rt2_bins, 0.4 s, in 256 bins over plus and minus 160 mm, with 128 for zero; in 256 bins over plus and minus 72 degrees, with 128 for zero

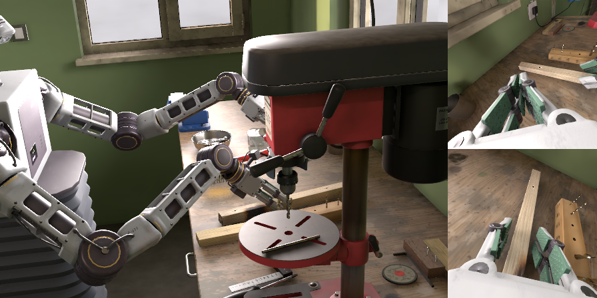R 746 -62 39, 71 19 -68, 26 -97 0, 50. L 826 139 168, 65 -52 -55, -62 -78 0, 3. Camera 484 -1432 752, 9 92 -37, 99 -12 -6

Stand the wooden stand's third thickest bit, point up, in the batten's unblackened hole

0 123 127 150 128 128 128 140 128 128 128 128 128 128 255
